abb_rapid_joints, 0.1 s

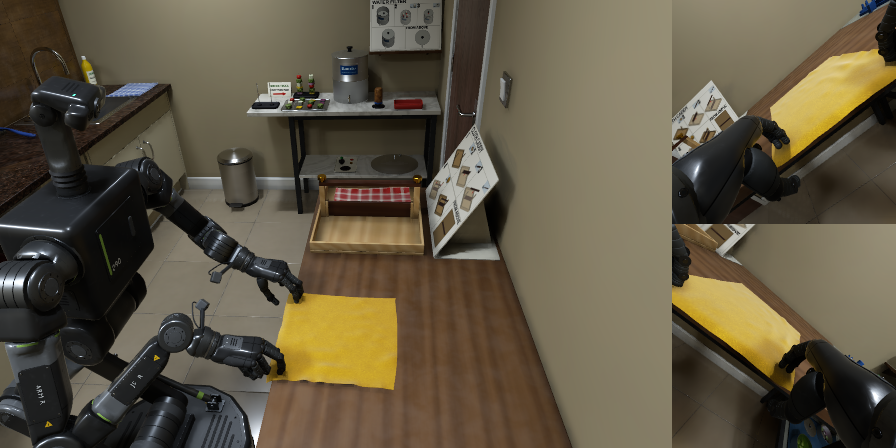R joints 8 24 -28 134 -6 -74 33, 428 -137 3, 35 4 -93, 93 10 35, 50, tips 15 15 125, 24 79 125, 6 80 125, -9 40 66, -21 39 59. L joints 18 30 -44 133 -11 -79 48, 426 105 3, 36 -3 -93, -93 9 -36, 50, tips 15 -15 124, 24 -79 126, 7 -80 125, -10 -40 66, -22 -39 59. Torso joints 248. Base. Camera 693 -811 833, -11 84 -54, 99 10 -4
T_ROB_R: MoveAbsJ [7.8,24.2,-28.0,134.0,-5.9,-73.7,33.2], vmax, fine, tool0;
T_ROB_R: g_MoveTo 49.9;
T_ROB_R: Set_thumb [14.9,14.8,124.5];
T_ROB_R: Set_index [23.5,79.4,125.2];
T_ROB_R: Set_middle [6.2,79.9,125.5];
T_ROB_R: Set_ring [-9.5,40.2,65.7];
T_ROB_R: Set_little [-21.3,39.4,59.1];
T_ROB_L: MoveAbsJ [18.5,29.7,-44.2,132.5,-10.5,-78.8,48.4], vmax, fine, tool0;
T_ROB_L: g_MoveTo 50.0;
T_ROB_L: Set_thumb [15.1,-14.7,124.0];
T_ROB_L: Set_index [24.2,-79.3,125.5];
T_ROB_L: Set_middle [6.6,-80.0,125.3];
T_ROB_L: Set_ring [-9.9,-40.3,66.2];
T_ROB_L: Set_little [-21.5,-39.5,59.3];
Set_torso [247.7];
Set_base [0.0,0.0,0.0];

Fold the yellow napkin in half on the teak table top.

T_ROB_R: MoveAbsJ [1.3,24.7,-28.1,133.3,-14.9,-61.4,36.7], vmax, fine, tool0;
T_ROB_R: Set_thumb [15.1,15.4,124.5];
T_ROB_R: Set_index [23.6,78.9,125.3];
T_ROB_R: Set_middle [6.2,79.3,125.1];
T_ROB_R: Set_ring [-9.8,40.0,65.5];
T_ROB_R: Set_little [-21.2,39.5,59.1];
T_ROB_L: MoveAbsJ [13.4,31.0,-45.6,131.6,-21.3,-70.0,52.8], vmax, fine, tool0;
T_ROB_L: Set_thumb [15.2,-14.8,124.0];
T_ROB_L: Set_index [24.3,-79.6,125.3];
T_ROB_L: Set_middle [6.9,-80.2,125.0];
T_ROB_L: Set_ring [-9.9,-40.2,66.5];
T_ROB_L: Set_little [-20.9,-39.1,59.8];
Set_base [0.1,-0.1,0.0];
